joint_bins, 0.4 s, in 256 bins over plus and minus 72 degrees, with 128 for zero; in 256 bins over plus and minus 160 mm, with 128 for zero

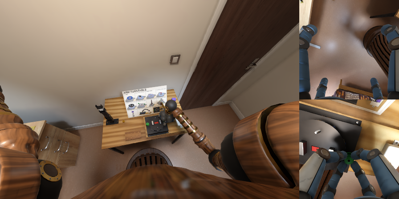R joints 104 25 -128 121 20 -104 150, 430 -202 98, 0 0 -100, -46 -89 0, 20, tips 0 -20 178, 20 0 178, 0 19 178, -20 -1 178. L joints 40 89 94 130 -87 -89 -9, 0 674 420, 0 -1 -100, 95 -32 1, 195, tips 0 110 179, 110 0 179, 0 -110 179, -110 0 179. Torso joints 516. Base. Camera 104 -7 987, 54 -7 -84, -13 -99 0

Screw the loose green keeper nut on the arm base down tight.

113 137 134 128 136 132 110 31 128 121 130 136 129 131 129 136 131 118 129 132 128 128 128 128 128 128 128 255 128 128 128 128 128 128 128 128 128 128 128 128 128 128 128 128
